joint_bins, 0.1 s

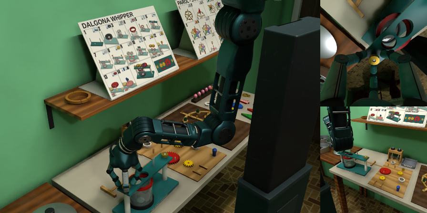R joints -71 0 109 -26 -78 -139, 238 309 943, 0 0 -100, -88 -47 0, 38, tips 0 -27 153, 24 14 153, -23 13 153. Torso joints 832. Base. Camera -525 797 1698, 68 -57 -45, -64 -77 0

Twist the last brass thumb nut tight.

134 126 130 145 136 99 65 128 128 128 128 128 128 128 128 128 128 128 128 128
